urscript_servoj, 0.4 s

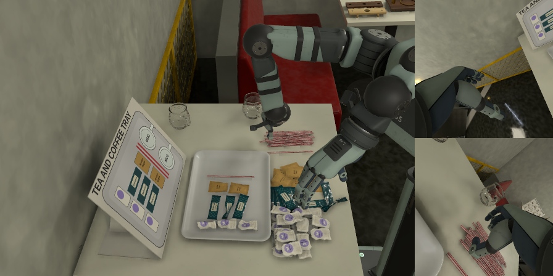R joints 105 30 -3 122 48 21 95, 237 -464 51, -3 -5 -100, -29 -95 6, 29, tips 13 10 92, 13 67 92, 5 36 63, -9 34 55. L joints 163 21 48 113 52 -20 -3, 471 116 457, 0 0 -100, -100 0 0, 81, tips 13 10 103, 18 -89 104, 3 -89 105, -11 -90 102. Torso joints 840. Base. Camera 842 529 1065, -27 -70 -66, -91 42 -7
servoj([1.8300, 0.5164, -0.0469, 2.1335, 0.8387, 0.3672, 1.6554]) # right
rq_move(164) # right
set_thumb([0.013, 0.010, 0.092]) # right
set_index([0.013, 0.067, 0.092]) # right
set_middle([0.005, 0.036, 0.063]) # right
set_ring([-0.009, 0.034, 0.055]) # right
servoj([2.8401, 0.3674, 0.8364, 1.9804, 0.9141, -0.3518, -0.0576]) # left
rq_move(0) # left
set_thumb([0.013, 0.010, 0.103]) # left
set_index([0.018, -0.089, 0.104]) # left
set_middle([0.003, -0.089, 0.105]) # left
set_ring([-0.011, -0.090, 0.102]) # left
set_torso([0.840])
set_base([0.000, 0.000, 0.0000])

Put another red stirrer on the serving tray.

servoj([1.8081, 0.5612, -0.0562, 2.0619, 0.7513, 0.3991, 1.5285]) # right
rq_move(224) # right
set_thumb([0.014, 0.023, 0.091]) # right
set_index([0.014, 0.056, 0.092]) # right
